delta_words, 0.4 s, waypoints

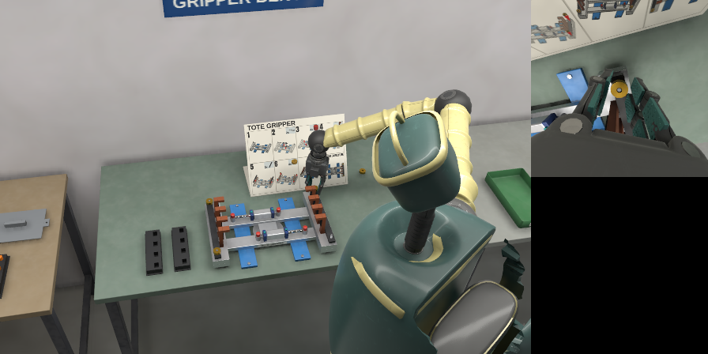R 219 1472 1528, 0 100 1, 95 0 -32, 33. Base. Camera 1568, 1 68 73, 100 -2 0

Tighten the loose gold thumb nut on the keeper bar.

R up 1 tipnear 1 ccw 47 B500500500
